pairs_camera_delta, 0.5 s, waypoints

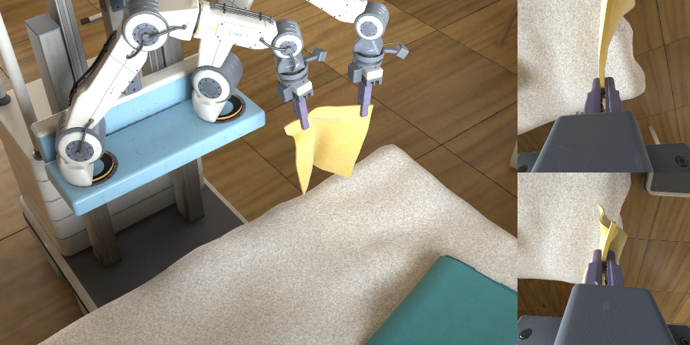R 104 -117 1677, 19 68 71, -54 -52 65, 3. L 248 -149 1703, 2 73 68, -34 -64 69, 3. Camera 1322, -4 -73 -68

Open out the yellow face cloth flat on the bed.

R: position x=-2 y=+1 z=-1 rotation rx=-0.2 ry=-0.3 rz=-0.3 grip=-3 | L: position x=+0 y=+0 z=+0 rotation rx=+0.0 ry=+0.1 rz=-0.2 grip=-3
